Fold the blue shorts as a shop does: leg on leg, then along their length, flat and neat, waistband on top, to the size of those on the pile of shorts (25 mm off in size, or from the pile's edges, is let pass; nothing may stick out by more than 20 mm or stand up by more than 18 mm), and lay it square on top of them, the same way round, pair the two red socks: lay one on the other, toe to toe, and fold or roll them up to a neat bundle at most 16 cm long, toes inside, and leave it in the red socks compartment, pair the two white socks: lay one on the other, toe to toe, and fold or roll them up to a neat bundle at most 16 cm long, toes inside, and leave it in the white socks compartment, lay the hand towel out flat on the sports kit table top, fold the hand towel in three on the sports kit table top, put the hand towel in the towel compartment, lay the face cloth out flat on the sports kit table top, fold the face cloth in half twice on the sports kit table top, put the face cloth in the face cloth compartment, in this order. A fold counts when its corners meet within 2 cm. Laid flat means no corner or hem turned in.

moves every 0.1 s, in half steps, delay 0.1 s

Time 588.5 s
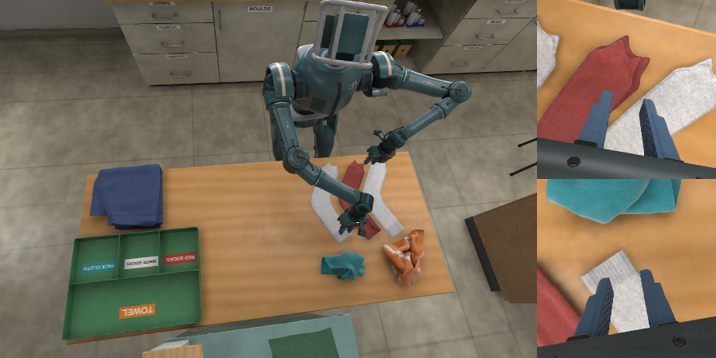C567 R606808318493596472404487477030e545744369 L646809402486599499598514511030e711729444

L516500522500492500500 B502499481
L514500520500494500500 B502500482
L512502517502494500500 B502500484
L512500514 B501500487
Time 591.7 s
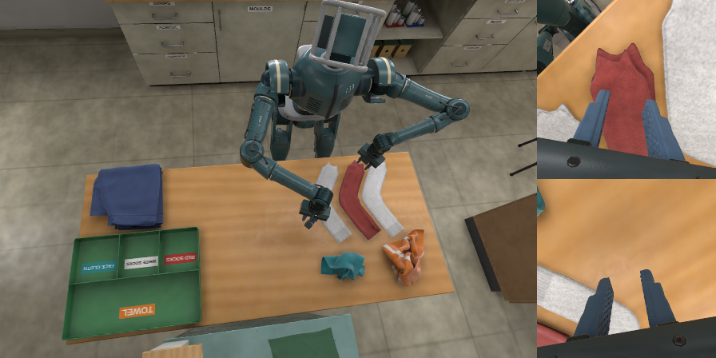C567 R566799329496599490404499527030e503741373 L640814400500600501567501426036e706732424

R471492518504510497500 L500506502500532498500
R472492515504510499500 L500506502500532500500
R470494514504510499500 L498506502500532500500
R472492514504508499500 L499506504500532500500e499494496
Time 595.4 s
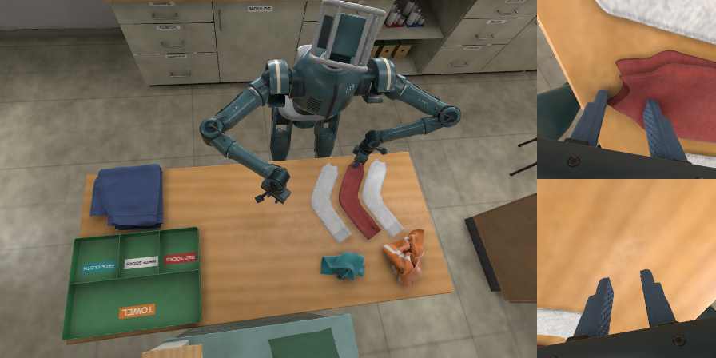C567 R530793349500600500421500561030e468739393 L637829410497600492462491408039e706744427

L500506500
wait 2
L499506496500498500490
L497506493500498500490
L496504489498500500490
L495504487498500500490
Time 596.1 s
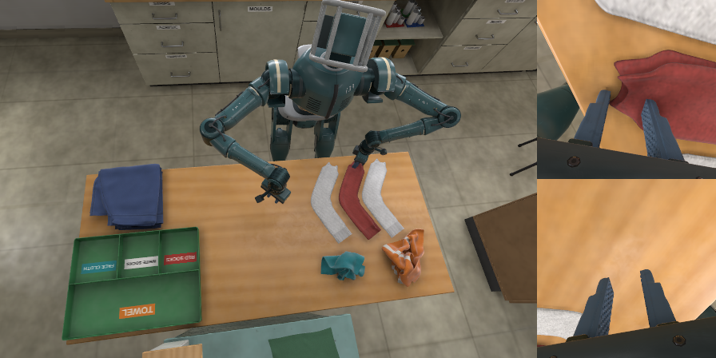C567 R530793349500600500421500561030e468739393 L636829409497600492462492408031e706744426

L497504484498500500490
L497504486500500500490
L498504490500500500490
L499504494500500498492
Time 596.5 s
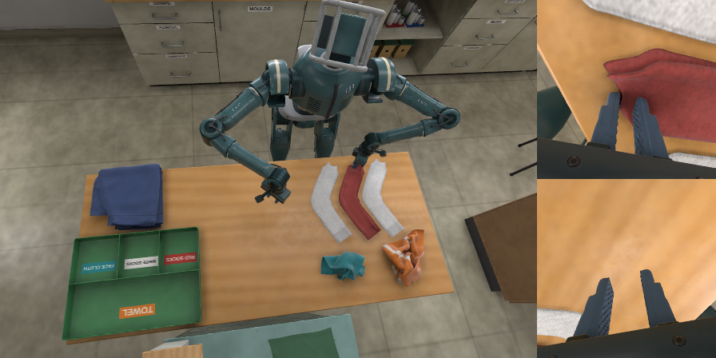C567 R530793349500600500421500561030e468739393 L635829407497600491462491408016e705744425

hold
L500506500500500500495
hold
L502506502
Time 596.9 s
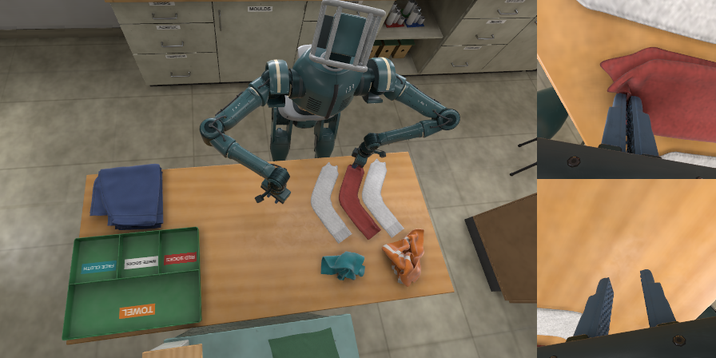C567 R530793349500600500421500561030e468739393 L635829406497600491462490408003e705744424

L502506502502498500500
hold
hold
L500492500502500500500
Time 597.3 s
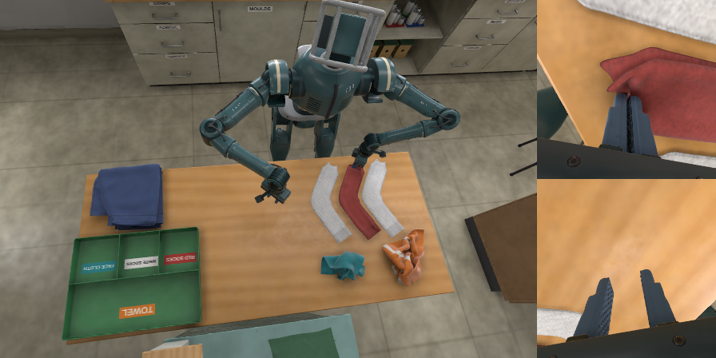C567 R530793349500600500421500561030e468739393 L635829406497600491462490408003e705744424

L500482498504500499500
L498472490506500497500
R500500500 L495466487507500497500
L492462479509500496500
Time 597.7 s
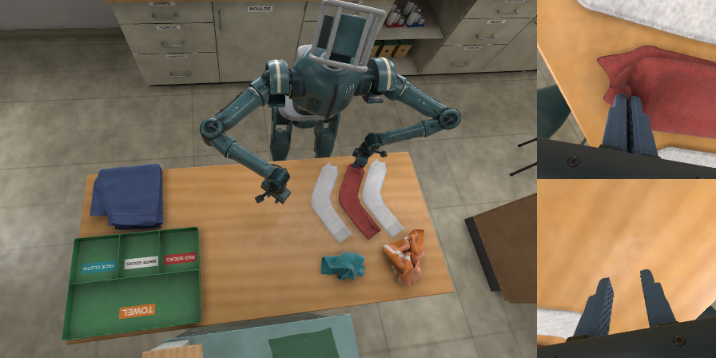C567 R530793349500600500421500561030e468739393 L635826405498600493462493408003e704743423

L492462477511500496500
L491466473513500495500
L486470470513500495500
L485476466513500493500
